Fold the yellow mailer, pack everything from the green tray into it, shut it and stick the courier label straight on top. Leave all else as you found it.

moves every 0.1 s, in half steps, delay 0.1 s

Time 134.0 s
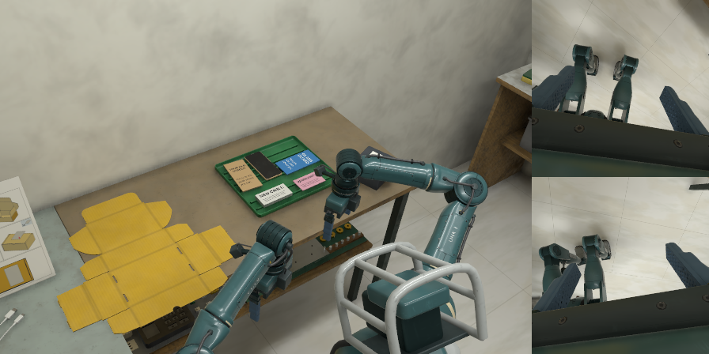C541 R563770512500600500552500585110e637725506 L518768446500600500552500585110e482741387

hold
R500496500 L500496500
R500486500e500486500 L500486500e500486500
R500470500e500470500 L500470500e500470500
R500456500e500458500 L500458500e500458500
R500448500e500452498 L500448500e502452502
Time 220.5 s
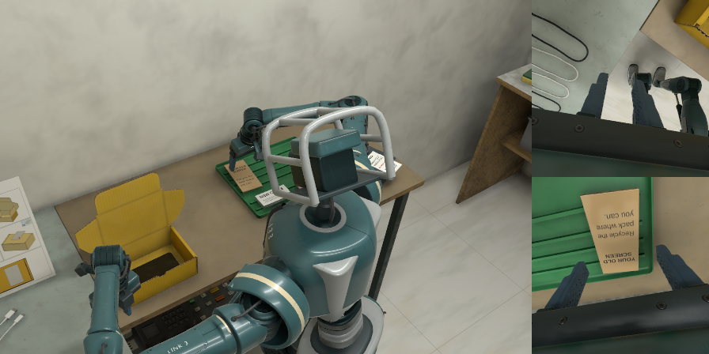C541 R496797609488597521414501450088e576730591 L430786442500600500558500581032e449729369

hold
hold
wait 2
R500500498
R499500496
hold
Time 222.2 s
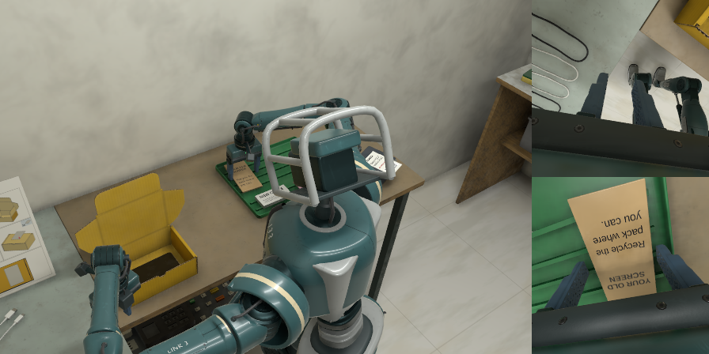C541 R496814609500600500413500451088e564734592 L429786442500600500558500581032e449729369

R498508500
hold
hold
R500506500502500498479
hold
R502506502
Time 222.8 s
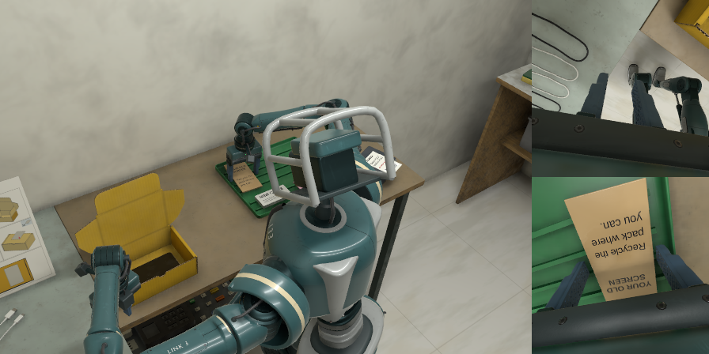C541 R495814609499600501413499451079e564734592 L430786442500600500558500581032e449729369

hold
hold
R505496503
R502484502
R497464492
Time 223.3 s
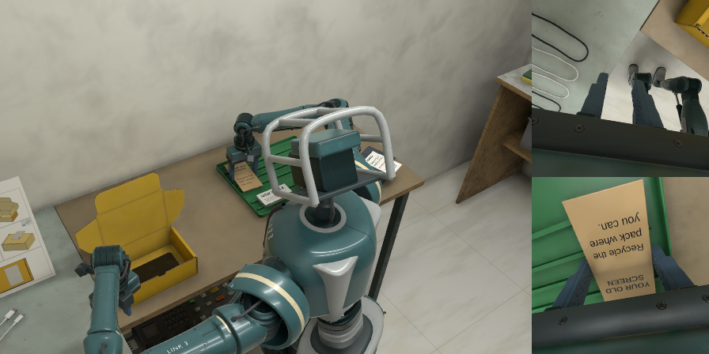C541 R495813609500600501413501451075e564733592 L429786442500600500558500581032e449730369

R493446483
R495438468
R497442458
R498464468
R500486488
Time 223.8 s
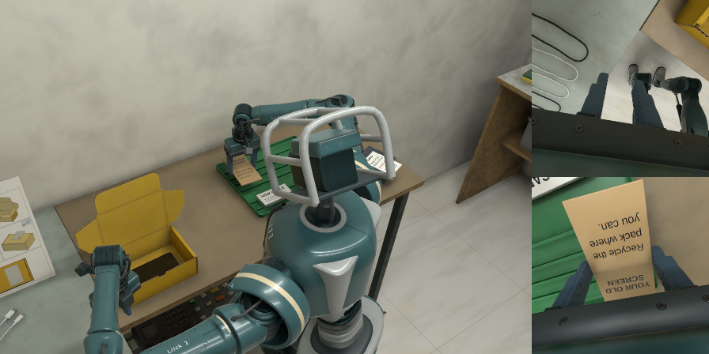C541 R494799602500600501413501451075e567730592 L429786442500600500558500581032e449729369

hold
hold
R498496468500472500500
R499492435500444500500
R499488423500434500500e504488499
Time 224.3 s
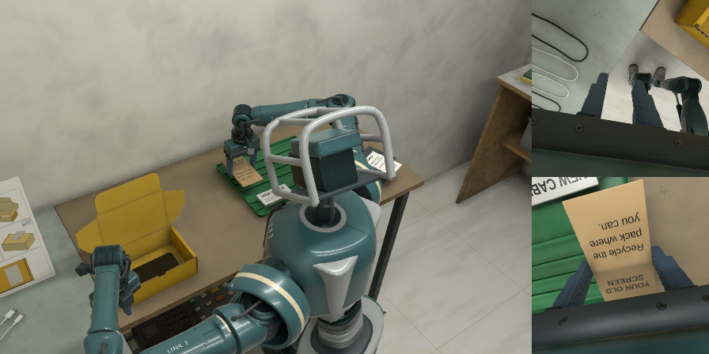C541 R494798595500600501424501435075e568729592 L429786442500600500558500581032e449729369

R497488423498434500500
R495488422498434498500
R496488421500434498500
R496488421500434500500
R495488422498434500500
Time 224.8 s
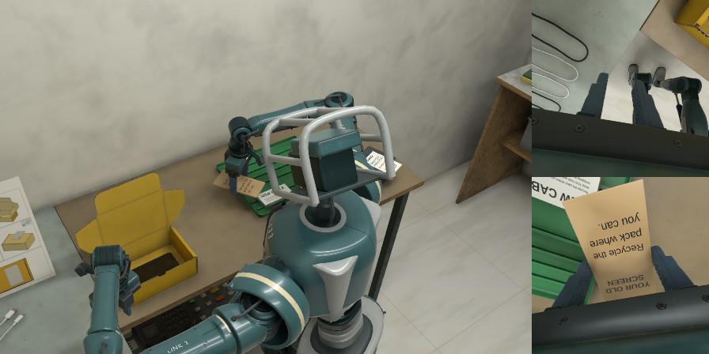C541 R493795574500600501476501403075e565727592 L429786442500600500558500581032e449729369

R495488422498434498500
R496488421500434498500
R494490420500434500500e463486496
R490494419498434500500e452484492
R476496419498438500500
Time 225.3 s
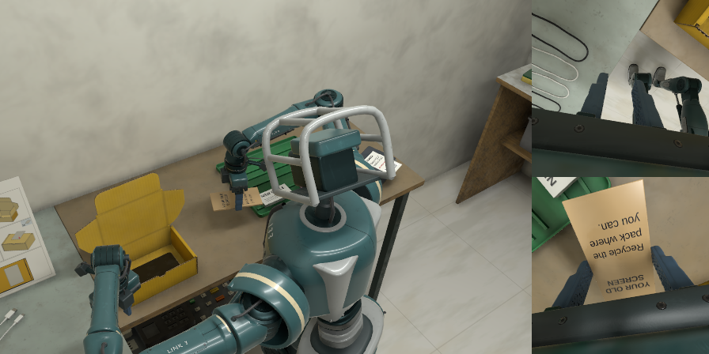C541 R491792552500600500538501407075e554725591 L430786442500600500558500581032e449729369

R462498419500446500500
R444500421500466500500
R425500422
R409504420
R401508420e389500434
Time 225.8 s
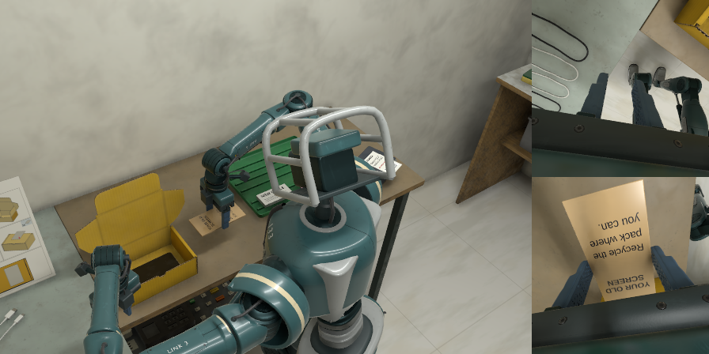C541 R474793531500600500561500420075e528724581 L429786442500600500558500581032e449729369

R397506421
R397502421
R397504421
R399510422
R409512433
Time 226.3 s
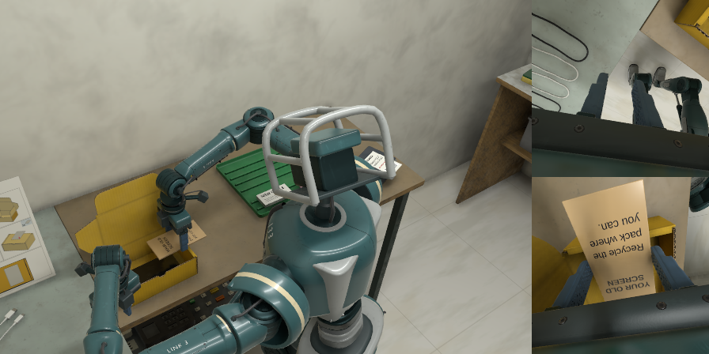C541 R447794509501600500561500420075e502727558 L429786442500600500558500581032e449729369

R426512446
R454506471
hold
hold
R501500504
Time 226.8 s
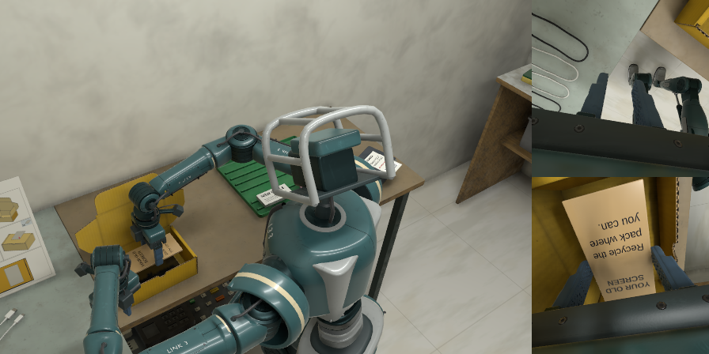C541 R437796502500600500560500420075e496730547 L430786442500600500558500581032e449729369

hold
hold
R500500502
hold
R500500502
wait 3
R495528495
R492554491
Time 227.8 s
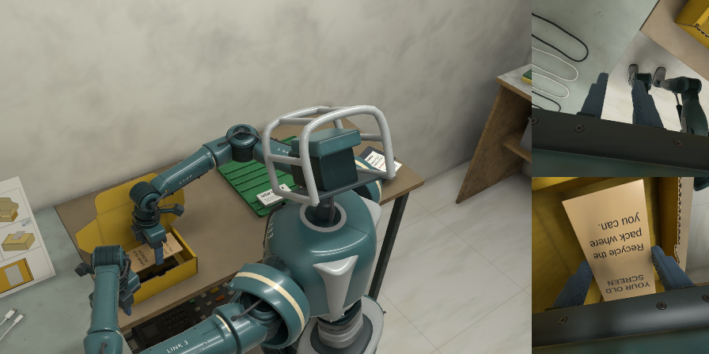C541 R437797502500600500560500420075e496731546 L429786442500600500558500581032e449729369

R495562493
R498554500
R500544502
R500534502
R500524500
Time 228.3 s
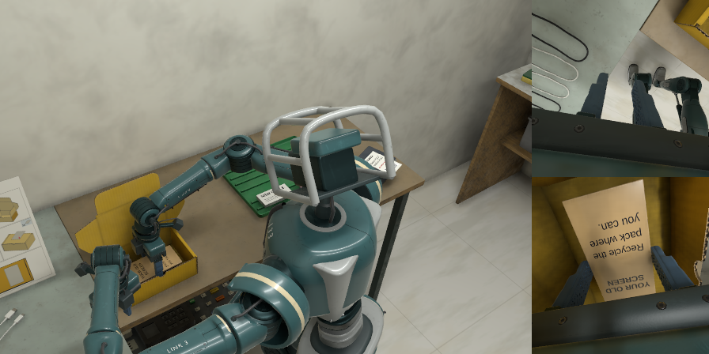C541 R436811501500600500560500420075e495738544 L429786442500600500558500581032e449729369

R500516500
hold
R500508502500500500514
R500508502502500500512
hold
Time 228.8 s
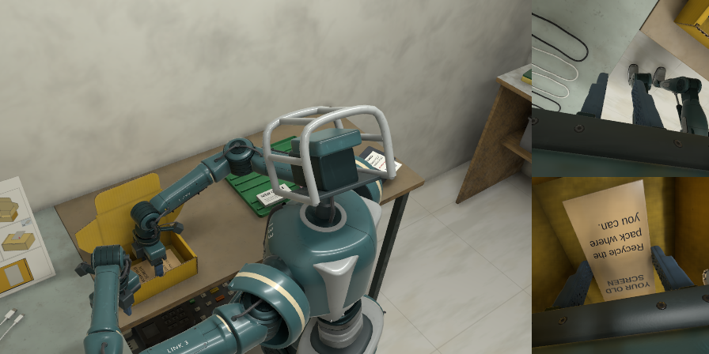C541 R436814502500600499560500420083e495740544 L429786442500600500558500581032e449729369

R500498500
R502492502
R514462512
R528428522
R537416528
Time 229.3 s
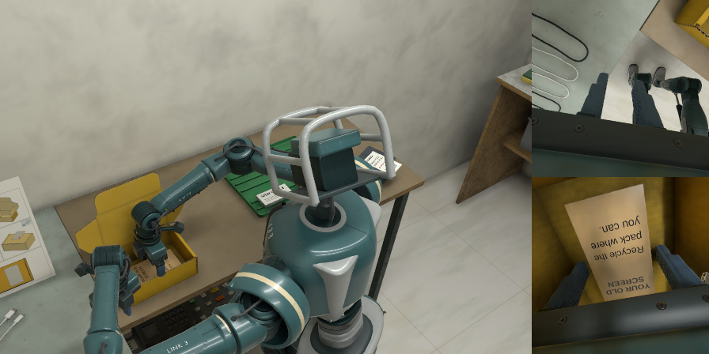C541 R438809503500600501560501420087e497735549 L429787442500600500558500581032e449729369

R546426533
R563448548e547456569
R584466563
R598480574
R603488579
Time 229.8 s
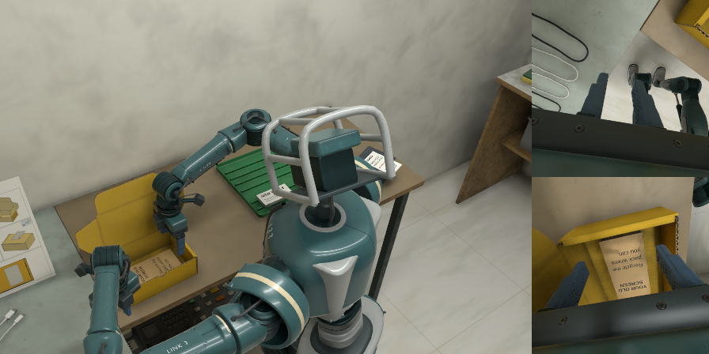C541 R455794516499600501560501420087e511724568 L429786442500600500558500581032e449729369

R605494581
R605498581500500498480
R603502588
R598504595498500498500e632502556
R591506594494502503500
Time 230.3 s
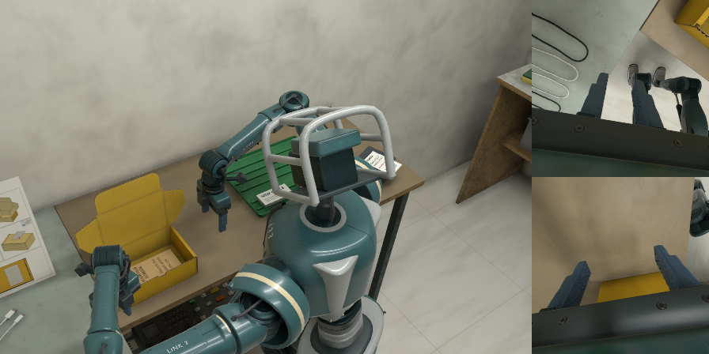C541 R482792538499600500560501420074e542724588 L429786442500600500558500581032e449729369

R589508592493502509500
R586514595492502512500
R582520599492504512500
R583524601490504512500
R583524601490502512500
